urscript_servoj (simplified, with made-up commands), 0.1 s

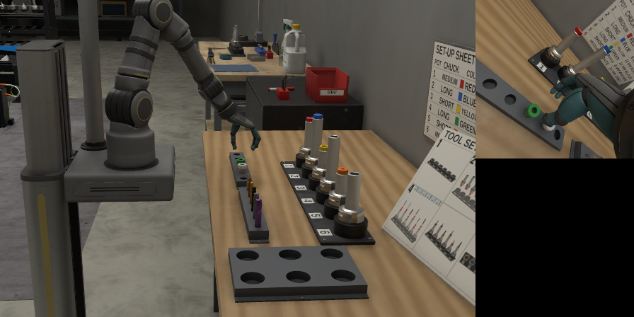R joints -55 16 -13 129 -71 24 110, 394 218 97, 0 0 -100, 100 -5 0, 44, tips 12 11 105, 20 67 105, 5 68 105. Torso joints 573. Base. Camera 211 -1543 616, 9 95 -30, 100 -9 2
servoj([-0.9599, 0.2705, -0.2237, 2.2563, -1.2318, 0.4207, 1.9163])
rq_move(115)
set_thumb([0.012, 0.011, 0.105])
set_index([0.020, 0.067, 0.105])
set_middle([0.005, 0.068, 0.105])
set_torso([0.573])
set_base([0.000, 0.000, 0.0000])

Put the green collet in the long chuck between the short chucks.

servoj([-0.9564, 0.3444, -0.1819, 2.2592, -1.3626, 0.4292, 2.1131])
set_thumb([0.013, 0.011, 0.105])
set_index([0.020, 0.068, 0.105])
set_base([0.000, 0.000, 0.0001])
